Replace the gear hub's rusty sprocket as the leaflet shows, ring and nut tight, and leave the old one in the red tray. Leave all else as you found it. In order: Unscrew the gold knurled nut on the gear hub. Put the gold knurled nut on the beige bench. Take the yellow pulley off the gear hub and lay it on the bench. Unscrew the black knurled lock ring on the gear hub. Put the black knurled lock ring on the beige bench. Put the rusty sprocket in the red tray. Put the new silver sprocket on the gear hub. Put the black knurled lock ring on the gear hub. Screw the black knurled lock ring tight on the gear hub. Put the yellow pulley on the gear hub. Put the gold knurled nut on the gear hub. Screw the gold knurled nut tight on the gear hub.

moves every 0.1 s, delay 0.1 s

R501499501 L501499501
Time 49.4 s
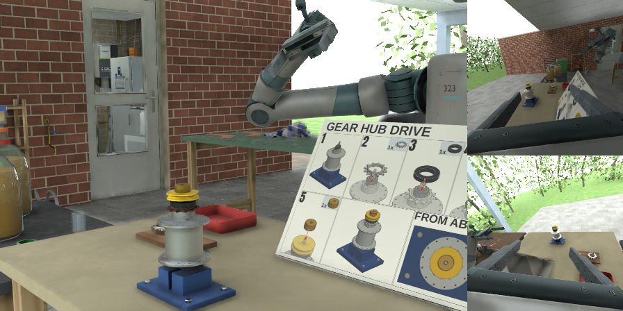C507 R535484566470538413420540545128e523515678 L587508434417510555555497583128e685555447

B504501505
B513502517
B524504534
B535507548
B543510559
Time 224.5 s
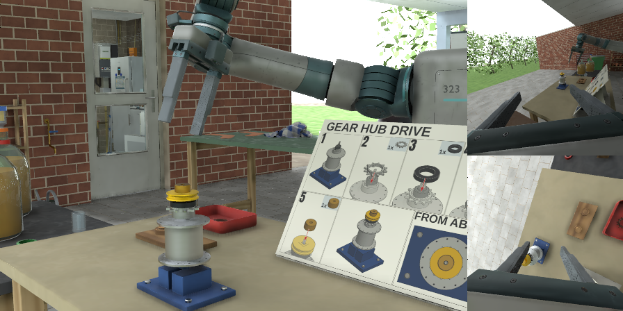C507 R473518499472594479556533576081e485476595 L633508382403510520520496598128e718555430

hold
hold
hold
hold
hold
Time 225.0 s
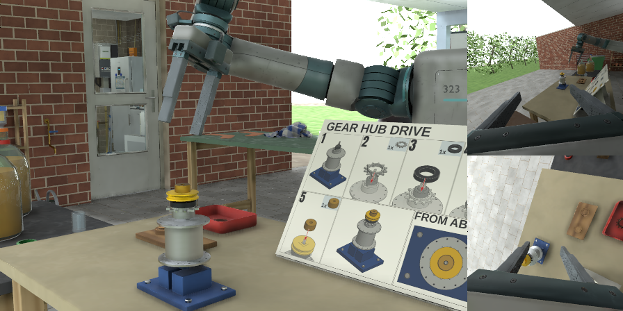C507 R473518499472594480556533576081e485476595 L633508382403510520520496598128e718555430

hold
hold
hold
hold
hold
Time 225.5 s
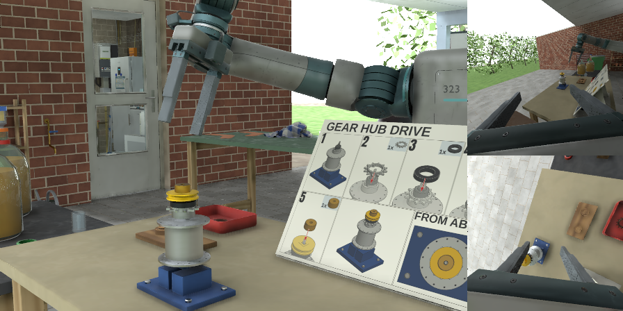C507 R473518499472594480556533576081e485476595 L633508382403510520520496598128e718555430

done
